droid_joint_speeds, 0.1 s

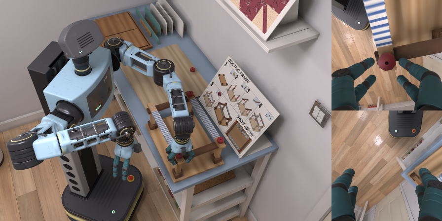R joints -12 125 35 122 128 -87 -44, 360 -251 1137, 0 0 -100, 0 100 0, 112, tips 19 -66 131, 19 66 131, -19 66 131, -19 -66 131. L joints 93 -9 -87 52 91 -93 -87, 513 -86 1008, 0 -1 -100, 85 53 0, 42, tips 18 29 131, 19 -30 132, -19 -29 131, -19 29 131. Torso joints 710. Base. Camera 732 -858 2259, -23 61 -76, 93 36 1

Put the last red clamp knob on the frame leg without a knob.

[0.00, 0.00, 0.00, 0.01, 0.00, 0.01, 0.01, 0.00, 0.000, 0.000, 0.000, 0.000, 0.000, 0.000, 0.000, 0.000, 0.000, 0.000, 0.000, 0.000, -0.03, 0.11, 0.03, 0.07, -0.05, 0.01, 2.14, 0.62, 0.000, 0.000, 0.000, 0.000, 0.000, 0.000, 0.000, 0.000, 0.000, 0.000, 0.000, 0.000, 0.002, 0.000, 0.000, 0.00]
